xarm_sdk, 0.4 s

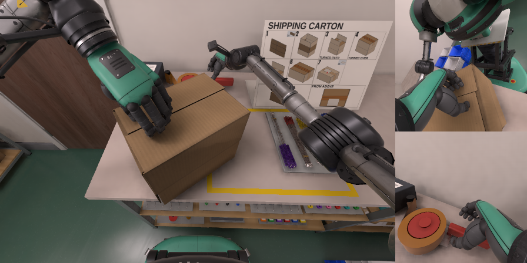R 753 -56 886, 16 40 -90, 99 -2 17, 59, tips 15 10 125, 21 84 125, 4 84 126, -13 84 122, -28 86 109. L 347 111 1041, 7 -3 -100, 65 76 2, 40, tips 15 -20 124, 21 -75 125, 4 -76 125, -13 -77 121, -28 -79 109. Base. Head 0 45. Camera 134 0 1288, 61 0 -79, 0 -100 0
right.set_servo_cartesian([752.8, -56.3, 886.0, 169.6, -23.7, 93.1])
right.set_gripper_position(522)
right.move_thumb(15.1, 9.9, 124.8)
right.move_index(21.1, 83.9, 125.4)
right.move_middle(4.0, 83.7, 125.6)
right.move_ring(-12.7, 84.0, 121.9)
right.move_little(-27.5, 86.5, 109.1)
left.set_servo_cartesian([347.2, 110.6, 1041.1, 178.8, 4.0, 139.7])
left.set_gripper_position(354)
left.move_thumb(15.0, -20.4, 124.2)
left.move_index(20.6, -74.6, 124.7)
left.move_middle(4.1, -76.2, 124.9)
left.move_ring(-12.6, -77.0, 121.2)
left.move_little(-27.8, -78.9, 109.3)
base.move(0.0, 0.0, 0.0)
head.move(0.0, 45.0)

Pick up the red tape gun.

right.set_servo_cartesian([754.6, -55.7, 877.9, 169.3, -23.6, 93.0])
right.set_gripper_position(519)
right.move_thumb(15.2, 10.5, 124.8)
right.move_index(21.1, 83.4, 125.4)
right.move_middle(4.1, 83.9, 125.6)
right.move_ring(-12.6, 84.3, 121.9)
right.move_little(-27.7, 86.0, 108.8)
left.set_servo_cartesian([348.4, 110.8, 1037.7, 178.8, 4.0, 139.7])
left.set_gripper_position(374)
left.move_thumb(15.1, -19.2, 124.0)
left.move_index(20.6, -75.2, 125.2)
left.move_middle(4.2, -75.8, 124.9)
left.move_ring(-12.6, -77.1, 121.2)
left.move_little(-27.7, -79.0, 109.3)
base.move(0.2, 0.0, 0.0)
